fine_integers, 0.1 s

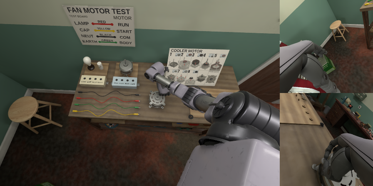R 265 -495 74, 0 0 -100, -91 42 0, 0, tips 16 35 108, 22 55 109, 5 44 71, -11 40 63, -27 38 57. L 265 414 197, 0 0 -100, -99 -14 0, 96, tips 15 12 123, 26 -105 124, 5 -106 125, -16 -106 122, -40 -102 103. Base. Head -57 65. Camera 193 -51 953, 23 -35 -91, -84 -54 0
26521,-49512,7367,16848,-26460,-26,0,1553,3540,10762,2160,5509,10922,500,4356,7102,-1136,4000,6292,-2708,3750,5664,26521,41418,19743,23697,-20596,-46,9600,1505,1203,12307,2592,-10546,12442,500,-10622,12529,-1612,-10634,12168,-3973,-10203,10318,0,0,0,-9953,11344

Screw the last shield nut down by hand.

26539,-49496,7356,16844,-26461,-30,0,1653,3738,10660,2160,5059,10719,500,4356,6865,-1138,4029,6058,-2707,3750,5471,26536,41421,19752,23699,-20597,-44,9600,1500,1194,12310,2592,-10540,12445,500,-10616,12531,-1612,-10632,12168,-3972,-10201,10319,-10,-5,-1,-9953,11344
